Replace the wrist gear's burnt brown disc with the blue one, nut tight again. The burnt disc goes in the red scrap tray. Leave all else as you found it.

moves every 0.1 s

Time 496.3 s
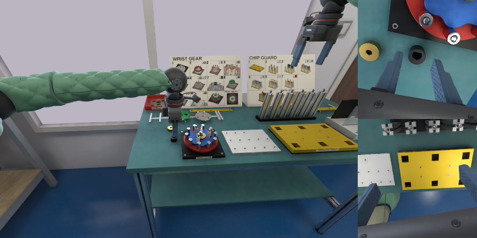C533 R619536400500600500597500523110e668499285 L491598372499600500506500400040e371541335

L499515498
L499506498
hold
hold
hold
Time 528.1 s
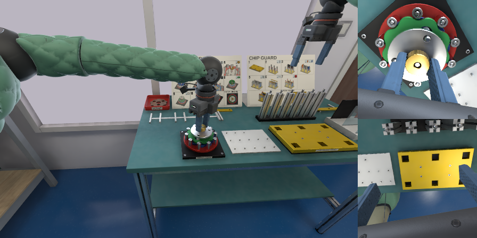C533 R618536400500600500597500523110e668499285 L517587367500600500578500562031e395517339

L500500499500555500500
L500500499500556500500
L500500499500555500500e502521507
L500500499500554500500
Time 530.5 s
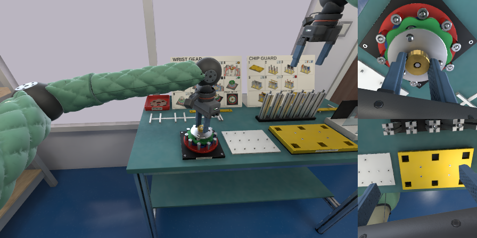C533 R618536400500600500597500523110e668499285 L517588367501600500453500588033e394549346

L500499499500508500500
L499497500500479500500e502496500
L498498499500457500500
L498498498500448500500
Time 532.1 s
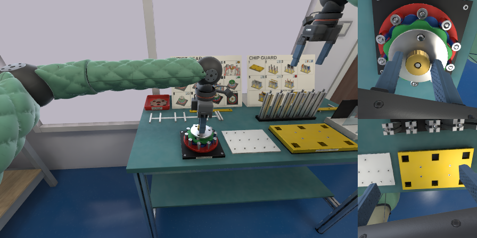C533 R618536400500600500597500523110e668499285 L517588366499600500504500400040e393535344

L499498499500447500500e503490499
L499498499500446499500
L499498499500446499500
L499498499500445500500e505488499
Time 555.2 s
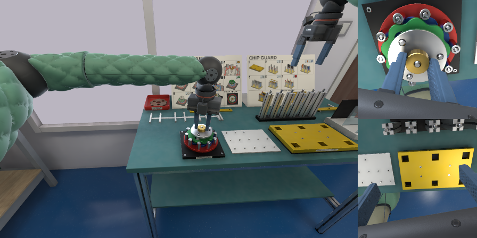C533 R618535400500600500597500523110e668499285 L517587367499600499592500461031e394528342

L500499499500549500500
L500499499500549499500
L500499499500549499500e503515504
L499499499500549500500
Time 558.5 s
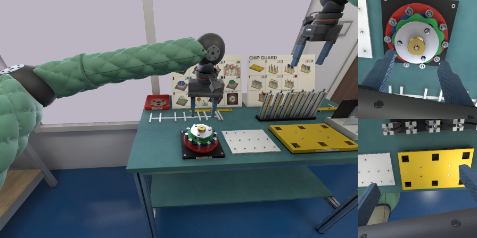C533 R618536400500600500597500523110e668499285 L517570366500600501400500505060e394535344

L490454488500484500500
L490463488500483500500e494464489
L490469488500482500500e492456485
L490472487500482500500e493466487
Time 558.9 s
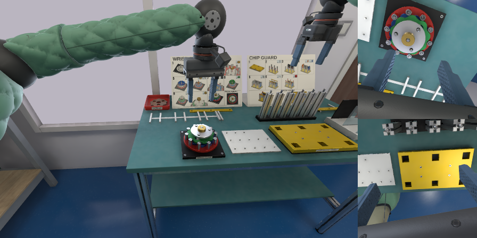C533 R618535400500600500597500523110e668499285 L513553361500600501402500480060e390519338

L491477489499484500500e495482492
L492482491499487500500e497489495
L494487494500491500500e499493497
L496491495500495500500
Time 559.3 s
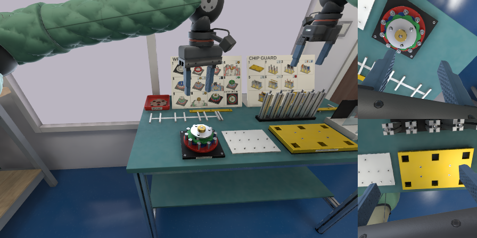C533 R618536400500600500597500523110e668499285 L510546358500600500408500461060e387511335

hold
hold
hold
hold
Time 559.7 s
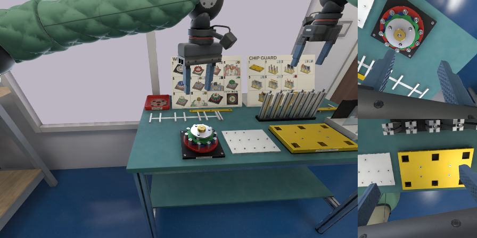C533 R619536400500600500597500523110e668499285 L509545357500600500409500459060e387511334

hold
hold
hold
hold
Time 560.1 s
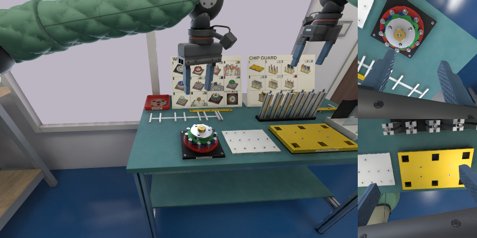C533 R619536400500600500597500523110e668499285 L509545357500600500409500459060e387511334

hold
hold
hold
hold
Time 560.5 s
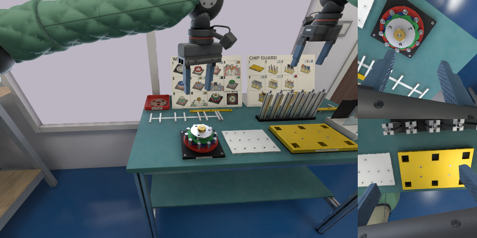C533 R619536400500600500597500523110e668499285 L509545357500600500409500459060e387511334

done
